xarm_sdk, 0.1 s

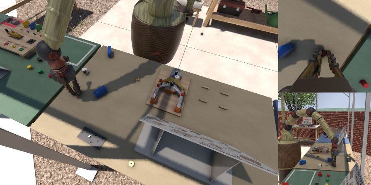R 553 -445 862, 0 0 -100, 19 -98 0, 19. Base. Camera 950 -89 1501, -55 -1 -83, -7 100 4
arm.set_servo_cartesian([553.3, -445.2, 862.3, -179.8, -0.1, 11.2])
arm.set_gripper_position(121)
base.move(0.0, 0.0, 0.0)

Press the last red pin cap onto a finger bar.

arm.set_servo_cartesian([553.2, -445.3, 862.3, -179.8, -0.1, 11.2])
arm.set_gripper_position(0)
base.move(0.2, 0.1, 0.0)
